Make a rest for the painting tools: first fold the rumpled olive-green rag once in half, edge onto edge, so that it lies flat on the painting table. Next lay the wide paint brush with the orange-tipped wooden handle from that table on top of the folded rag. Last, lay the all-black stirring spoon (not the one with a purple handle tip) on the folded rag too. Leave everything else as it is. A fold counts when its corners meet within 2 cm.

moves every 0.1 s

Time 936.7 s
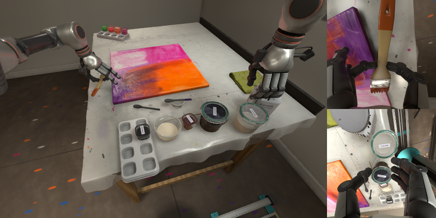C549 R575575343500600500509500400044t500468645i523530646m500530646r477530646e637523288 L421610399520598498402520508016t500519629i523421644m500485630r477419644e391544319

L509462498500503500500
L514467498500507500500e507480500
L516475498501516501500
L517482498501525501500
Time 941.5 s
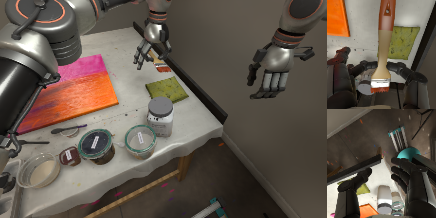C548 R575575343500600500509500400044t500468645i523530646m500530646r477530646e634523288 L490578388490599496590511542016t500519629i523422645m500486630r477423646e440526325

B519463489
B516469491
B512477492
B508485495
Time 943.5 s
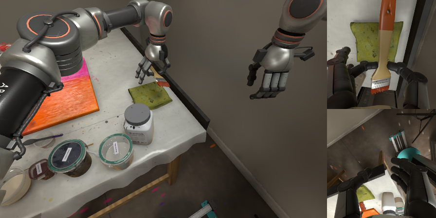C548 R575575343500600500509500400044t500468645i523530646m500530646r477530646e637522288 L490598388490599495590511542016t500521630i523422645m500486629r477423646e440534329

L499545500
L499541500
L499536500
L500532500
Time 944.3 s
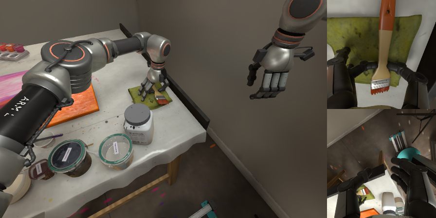C548 R575575343500600500509500400044t500468645i523530646m500530646r477530646e637522288 L489623388490599496590511542016t500520630i523422645m500486629r477423646e440549330

Lt500498499m500503499
L500502500t500501500m500500499
L500502500t500502500m500499499
Lt500503500m500499499
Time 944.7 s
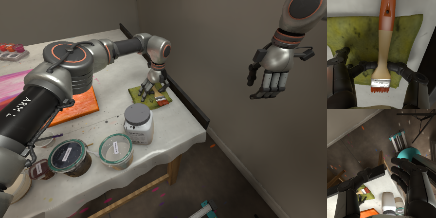C548 R575575343500600500509500400044t500468645i523530646m500530646r477530646e637522288 L489623388490599495590511542019t500521629i523422645m500484629r477422645e441549330

Lt500503501m500498500
Lt500506500i500496498m500494500r500496498
Lt500506500i500485492m500493501r500484491
Li500482489r500477485
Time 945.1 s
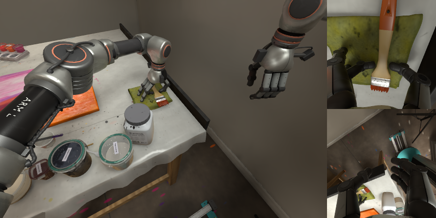C548 R575575343500600500509500400044t500468645i523530646m500530646r477530646e637522288 L489623388490599495590511542029t500526629i523413641m500479630r477413641e441549330

Li500479486r500477483
Lm500498501r500487490
Li500493494r500496496
hold
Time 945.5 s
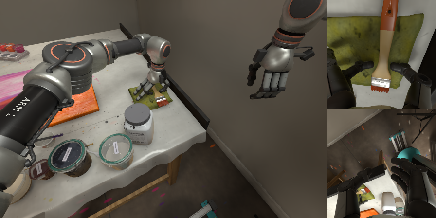C548 R575575343500600500509500400044t500468645i523530646m500530646r477530646e637522288 L489623388490599496590510542033t500528629i523398630m500476631r477398630e440549330

Lr500501500
Lt500500501r500496497
Lt500499500r500496496
hold
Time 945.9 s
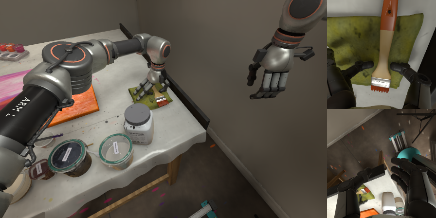C548 R575575343500600500509500400044t500468645i523530646m500530646r477530646e637522288 L489623388491599496590510542033t500527629i523398629m500476631r477398630e440549330

L500499500t500499500r500499499
L500491500
L500482500t500499501
L499474499t500499500
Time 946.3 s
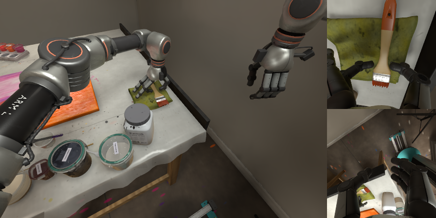C549 R575575343500600500509500400044t500468645i523530646m500530646r477530646e637522288 L489618388491599496590510542032t500526629i523398629m500476631r477397629e440547330

L498469498
L494467496
L488466493
L478463488
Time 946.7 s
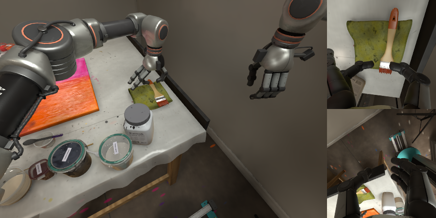C549 R575575343500600500509500400044t500468645i523530646m500530646r477530646e637522288 L485603386490599496590510542032t500526629i523398629m500476631r477397629e434538330

L469460483t500497500m500503500e460467492
L461463477499502500500t500495500m500505500
L456471474499505500500
L455483473499514501500t500499499m500502499r500501501
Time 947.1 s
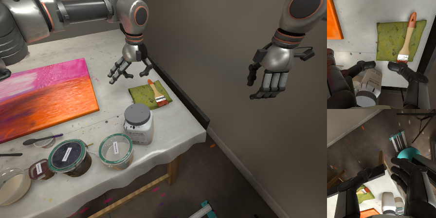C548 R575575343500600500509500400044t500468645i523530646m500530646r477530646e637523288 L468589376490599498593510536024t500522629i523398629m500480631r477397629e413525325

L455493473499524501500t500498499i500502502m500505498r500504503
L451498472499528501500t500501500i500499500m500501500r500501500
L447500470499527501500t500499499i500501501m500504499r500501501
L446501468499526501500t500499500i500499499m500498501r500497498
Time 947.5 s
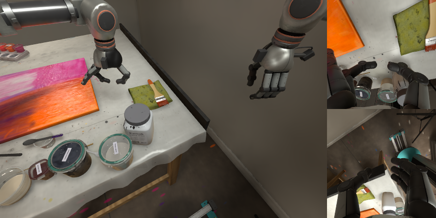C548 R575575343500600500509500400044t500468645i523530646m500530646r477530646e637523288 L446588363489599502599511497021t500522628i523398630m500483630r477399630e389523314

L446500468500526501500
L446500468500527502500i500499499e449503459
L446501468499527502500e452506455
L446501468499526501500e454512451
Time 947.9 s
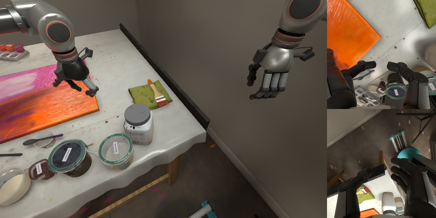C548 R575575343500600500509500400044t500468645i523530646m500530646r477530646e637522288 L423588349489599508590513458022t500521629i523398629m500481630r477397629e366525296

L445501468499526501500
L445500468499526502500
L446500468500526502500
L447500468500526501500
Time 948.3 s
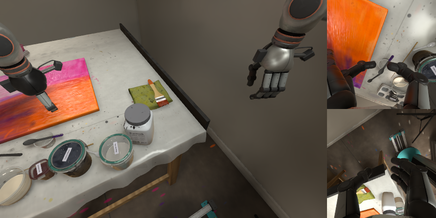C548 R575575343500600500509500400044t500468645i523530646m500530646r477530646e638523288 L399588335492599513566515426022t500521629i523397629m500481630r477397629e349534271

L447500468499526501500
L447501469499526502500
L447502470500526502500
L452507472500524501500
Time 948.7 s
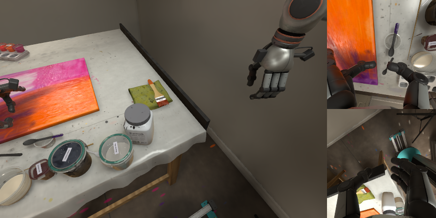C548 R575575343500600500509500400044t500468645i523530646m500530646r477530646e638523288 L376588321496599515532516407022t500521629i523397629m500481630r477397629e341549243

L457514474500521501500e501530456
L459525476499512502500e503530459
L461536478499504501500e506526462
L467540482e507520468
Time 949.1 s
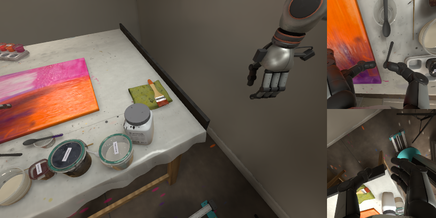C548 R575575343500600500509500400044t500468645i523530646m500530646r477530646e638523288 L359601311498599515517515403022t500521629i523397629m500481630r477397629e343562224

L474538485e507516474
L482529489e505510481
L489518493
L495508497
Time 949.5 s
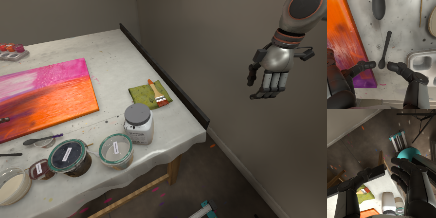C548 R575575343500600500509500400044t500468645i523530646m500530646r477530646e637523288 L352612306498599515517515403022t500521629i523398629m500481630r477397629e345566216

hold
L500500500
hold
L500501500
L500508501500502500500
L499515502501504500500e498484498
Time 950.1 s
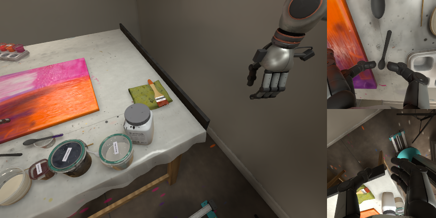C548 R575575343500600500509500400044t500468645i523530646m500530646r477530646e637522288 L352614306498599515516515402022t500521629i523397629m500481630r477397629e345566215

L499515502501504501500e496470497
L500512501e497472502
L500509500500501500500e497472503
Re500501500 L499509499500501500500e498467504
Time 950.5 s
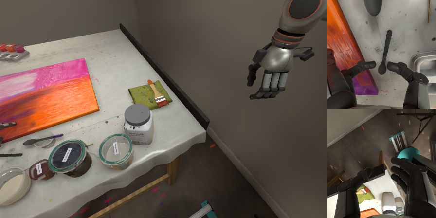C548 R575575343500600500509500400044t500468645i523530646m500530646r477530646e637522288 L351619307497599516512516402022t500521629i523397629m500481630r477397629e344553216

Re500500500 L500510500500501500500e499467507
L501510502e499476509
L501511500500501500500e499490504
L500509500
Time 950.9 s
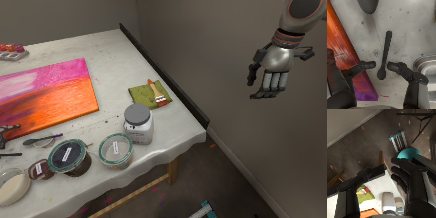C549 R575576343500600500509500400044t500468645i523530646m500530646r477530646e637523288 L351624307498599515511516402022t500521629i523397629m500481630r477397629e343544219

L499507500
L499505499
Lt500500501
hold
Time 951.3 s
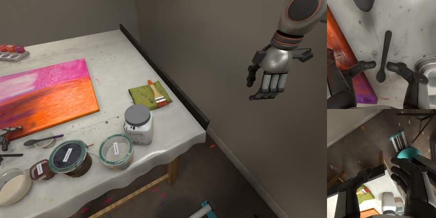C548 R575576343500600500509500400044t500468645i523530646m500530646r477530646e637523288 L351626307498599516510516402021t500520628i523397629m500481630r477397629e343545219

Lt500496501m500504500
Lm500505500
hold
Lt500497501m500505500
Lm500505500
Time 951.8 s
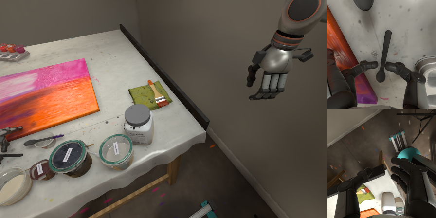C548 R575576343500600500509500400044t500468645i523530646m500530646r477530646e637523288 L351626307498599516510516402012t500516628i523397629m500486630r477397629e343545219

Lt500497501m500505500
Lt500497501m500505500
Lt500497501m500505500
Lt500501500m500501499
Lt500500499i500503503m500504497r500502502
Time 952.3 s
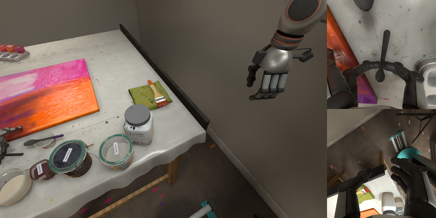C548 R575576343500600500509500400044t500468645i523530646m500530646r477530646e637523289 L351626307498599516510516402005t500513629i523397629m500490631r477397629e343545219

Lt500499499i500506505m500505497r500506505
Lt500498499i500506505r500508506
Li500506505r500507506
Lt500497499i500506505r500506505
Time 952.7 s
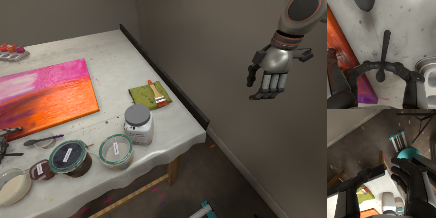C548 R575576343500600500509500400044t500468645i523530646m500530646r477530646e637523288 L351626307498599516510517402004t500514628i523401632m500492630r477401632e343545219

Li500506505r500506505
L500501499i500506505r500507505
L500497499
L500494499i500506505m500505497
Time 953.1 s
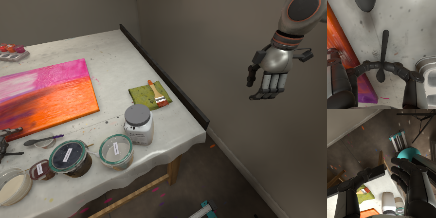C548 R575576343500600500509500400044t500468645i523530646m500530646r477530646e637523288 L351625307498599517510517402003t500513628i523404635m500491630r477405635e343544218

L500493500i500505504r500506505
L500490500r500507504e500493499
L500486500e501489500
L501480500e501495497
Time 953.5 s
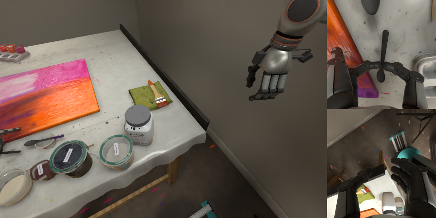C548 R575576343500600500509500400044t500468645i523530646m500530646r477530646e638523288 L351621307498599516510516402003t500513628i523409638m500491630r477413641e343542218

L502472501r500504502e501507495
L505466504e500509498
L512466507e498509503
L520465513
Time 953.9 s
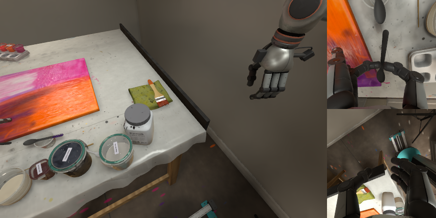C548 R575576343500600500509500400044t500468645i523530646m500530646r477530646e638523289 L354607309498599516510516402003t500512627i523409639m500491630r477416642e343545217

L530463519
L538465523500498499500
L541471525500495499500
L542481524499489499500
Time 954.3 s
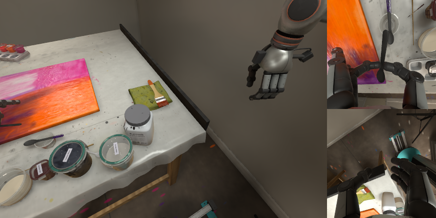C548 R575576343500600500509500400044t500468645i523530646m500530646r477530646e637523288 L369592318498599516514516402003t500512627i523409639m500491630r477417642e341546232

L540490524499479499500
L540495524499472498500
L545498526499470498500
L549500529499469498500
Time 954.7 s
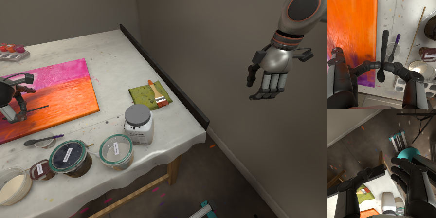C548 R575576343500600500509500400044t500468645i523530646m500530646r477530646e638523289 L388589329494599513550514414003t500512627i523409639m500492630r477417642e343549256

L550501530499469498500e520503565
L550500530499469498500e525500563
L550500529499469498500e529501559
L550500528499469498500e535502557
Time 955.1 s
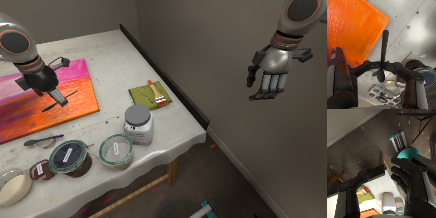C548 R575576343500600500509500400044t500468645i523530646m500530646r477530646e637523288 L410589342492599508584511447003t500512627i523409639m500491630r477417642e354550284

L550500529499469498500e536497552
Re500500500 L550501529499469498500e538491546
L549500529500469498500e540485541
L548500529500469498500e540487536
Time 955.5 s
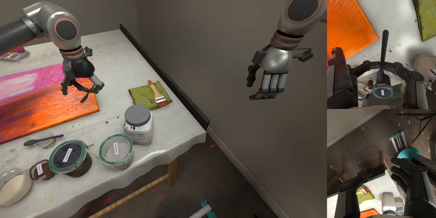C549 R575576343500600500509500400044t500468645i523530646m500530646r477530646e637523288 L432589355492600502599508491003t500512627i523409639m500491630r477417642e371547305

L547500527500469498500e542491533
L544503525500471498500
L539507523500475498500t500499500m500506496r500501501
L536514522500481498500
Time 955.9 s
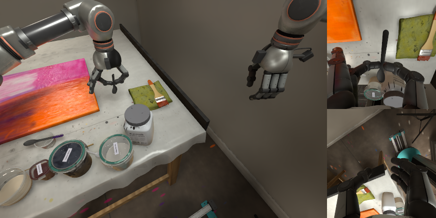C548 R575576343500600500509500400044t500468645i523530646m500530646r477530646e637523288 L451590366495600497594506534003t500512627i523409639m500492630r477417642e389545318

L538525523501490499500
L539534523
L535537520
L527533515
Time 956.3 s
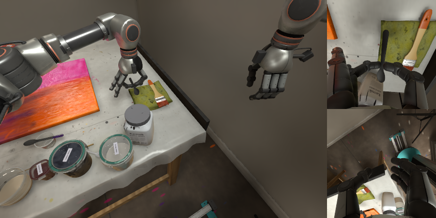C549 R575576343500600500509500400044t500468645i523530646m500530646r477530646e637523288 L468603376495600496590506543003t500513627i523409639m500492630r477417643e406551326

L518524510
L510515506
hold
hold
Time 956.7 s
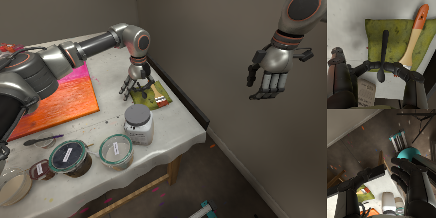C548 R575576343500600500509500400044t500468645i523530646m500530646r477530646e637523288 L473611379496600497590505542003t500513627i523409639m500492630r477418643e412554328

L500500500
hold
L500503500
L500510500
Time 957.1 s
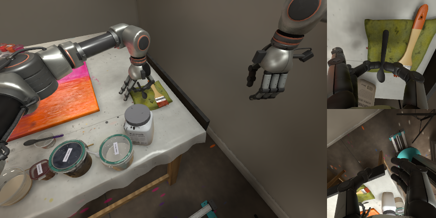C548 R575576343500600500509500400044t500468645i523530646m500530646r477530646e637523288 L473611379496600498591505542003t500513627i523409639m500492630r477418643e412554327

L500516500
L500518501
L500517501
L500514500
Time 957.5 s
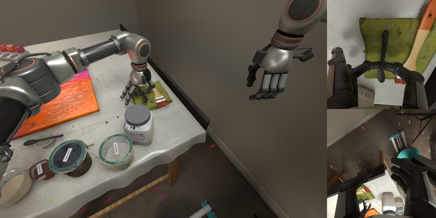C548 R575576343500600500509500400044t500468645i523530646m500530646r477530646e638523288 L473618379496600497591505542003t500513627i523409639m500492630r477418643e412558327

L500511500
L500509500
L500507500t500499501m500504498
L500504500t500500501m500501500
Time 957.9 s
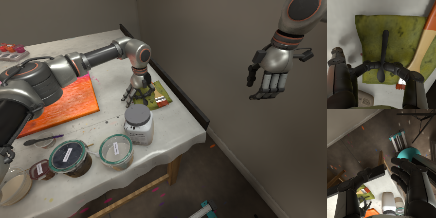C548 R575576343500600500509500400044t500468645i523530646m500530646r477530646e638523288 L473623379496600498591505542003t500513628i523409639m500492630r477418643e412560327

Lt500501500m500499500
Lt500502499m500498499
Lt500503499m500497499
Lt500503500m500496500r500499499
